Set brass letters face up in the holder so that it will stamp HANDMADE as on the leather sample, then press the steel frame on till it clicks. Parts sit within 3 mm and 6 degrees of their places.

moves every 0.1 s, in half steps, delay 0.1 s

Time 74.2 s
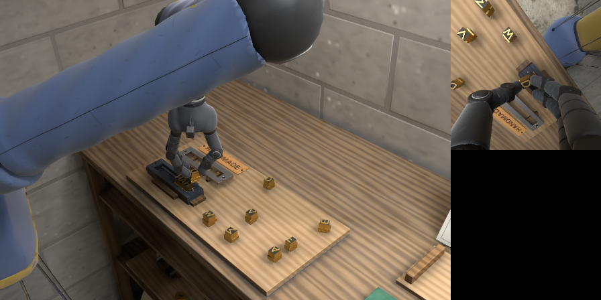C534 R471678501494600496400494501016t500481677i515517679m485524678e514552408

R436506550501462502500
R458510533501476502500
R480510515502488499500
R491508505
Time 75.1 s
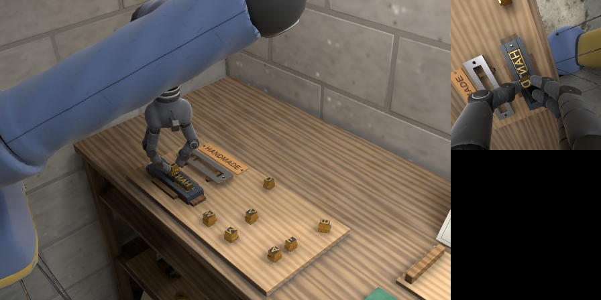C534 R459682511495600496403494475016t500481677i515517679m485524678e512552428

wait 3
R498498501
hold
hold
R501506497499502503500
R503514497497502503500
R505514496
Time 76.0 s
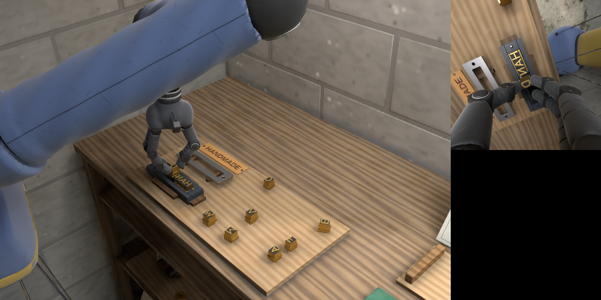C534 R459683510494600495403493476016t500481677i515517679m485524678e512553428

R501510497
R497504497
R494502496
R495500497
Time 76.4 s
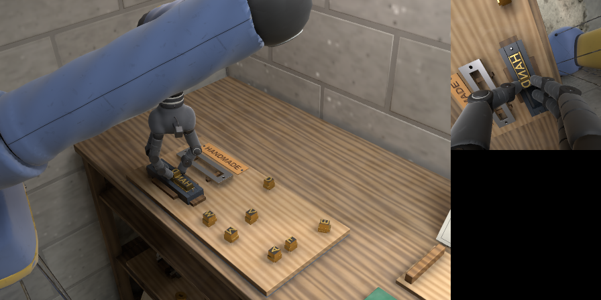C534 R460686510494600494403493476016t500482677i515517679m485524678e513555428

R495502497
R496504499t500501500i500496499
R496506501i500494498e501504502
R499506503t500502500i500492497e501504502
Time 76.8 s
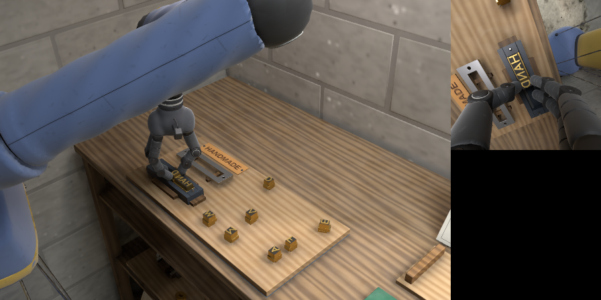C534 R460687509494600494403493476017t500481677i515517679m485524678e513556428

R501506502t500504499e502506499
R499504503t500505499
Rt500505499
Rt500503499
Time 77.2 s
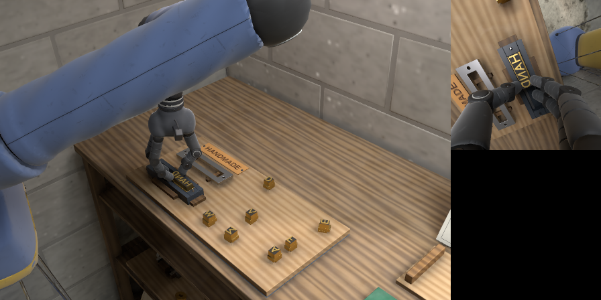C534 R460687509494600495403493476016t500482677i515517679m485524678e513556429

hold
Rt500502500i500494498
Rt500501500i500498499
R498500501t500499500i500501500m500501500
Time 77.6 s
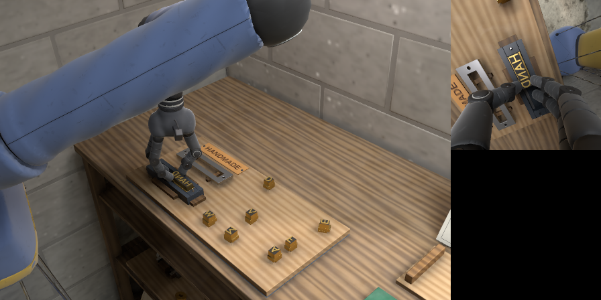C534 R460687510494600495403493476016t500482677i515517679m485524678e513556429

R499496503t500498500i500502500m500503500
R497490503t500496500i500503500m500504500
R498476501t500495500i500504500m500505500
R503466495500504500500t500494500i500506499m500502500
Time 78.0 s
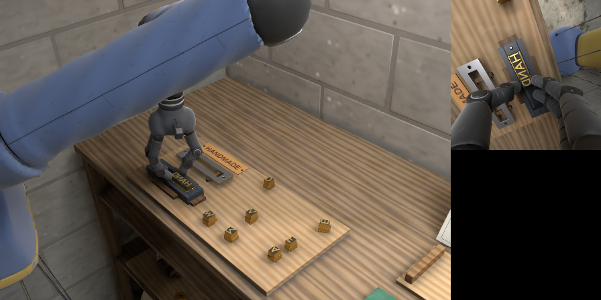C534 R460686510494600494403493476022t500479677i515520679m485527678e513555429

R513470477500520500500t500496500i500504499m500499500
R528484455500536500500m500496500
R546494428500556500500e514512388
R560496411500572500500e513520359
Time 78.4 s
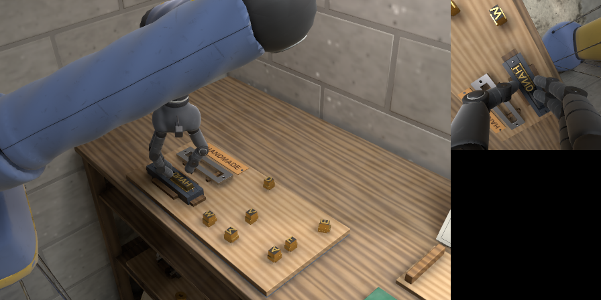C534 R465682503493600496400493496029t500474677i515525678m485526678e514554418

R567496401500580500500i500499500e504524345
R570498397499584498500e496528344
R570496397499584498500e485530345
R570496397497582499500e477532352
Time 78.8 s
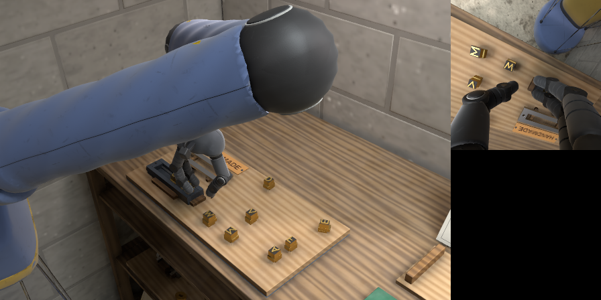C534 R482681478492600502420493560028t500474677i515524678m485525678e513560378

R565500403497578499500e471532366
R558504414497570499500e471532383
R541508438497552499500
R524512465497532499500
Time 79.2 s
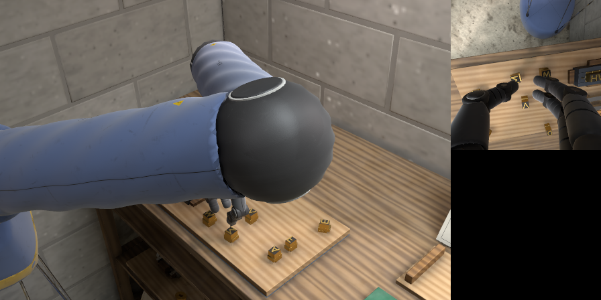C534 R494682461494600505457493590027t500474677i515524678m485524678e509565356

R510514486497514499500
R501510497
R497506499
hold
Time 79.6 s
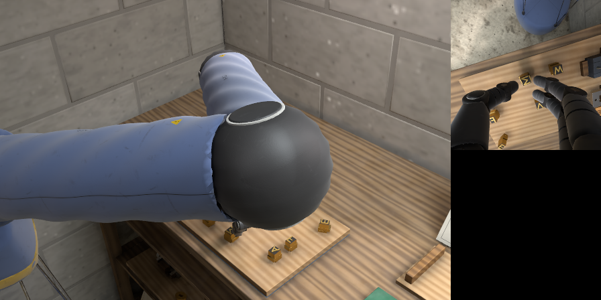C534 R496685458494600505466494594027t500474677i515524678m485524678e507568351

hold
hold
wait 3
R497498503
hold
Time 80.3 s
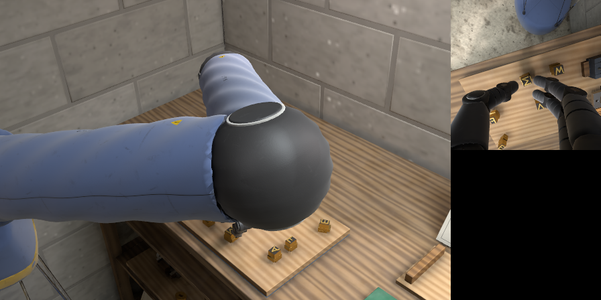C534 R496685458494600504466494594027t500474677i515524678m485524678e508568351

hold
R498496501
hold
R498498501
R497504503
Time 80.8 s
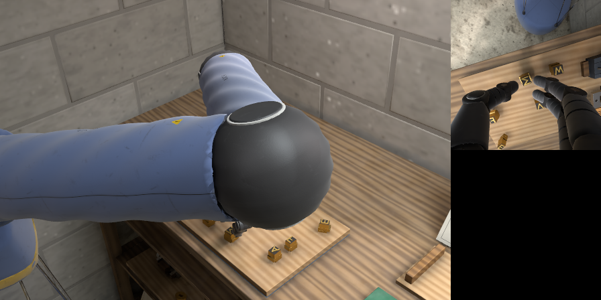C534 R496685458494600504466494594027t500474677i515524678m485524678e508568351

R497512505499502498500
R499518504
R499520503
R496514501
